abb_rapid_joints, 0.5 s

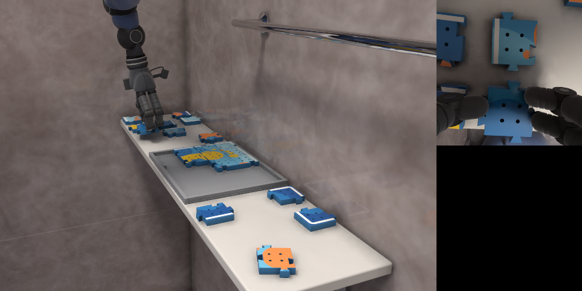R joints 110 2 -116 104 -66 5 -80, 681 146 35, 15 -5 -99, 2 -100 5, 40, tips 0 -33 159, 15 25 158, -15 35 161. Torso joints 580. Base. Camera 393 -1073 403, 36 87 -33, 92 -38 0
MoveAbsJ [109.9,1.9,-115.8,104.4,-65.6,5.0,-80.4], vmax, fine, tool0;
g_MoveTo 40.5;
Set_thumb [0.0,-33.1,159.0];
Set_index [15.2,24.6,158.0];
Set_middle [-15.2,35.2,161.5];
Set_torso [579.9];
Set_base [0.0,0.0,0.0];

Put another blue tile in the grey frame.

MoveAbsJ [110.8,3.3,-115.7,105.3,-66.1,5.9,-81.2], vmax, fine, tool0;
g_MoveTo 24.3;
Set_thumb [0.0,-23.1,155.0];
Set_index [15.2,22.6,157.0];
Set_middle [-15.2,21.2,156.5];
Set_base [0.1,0.1,0.0];
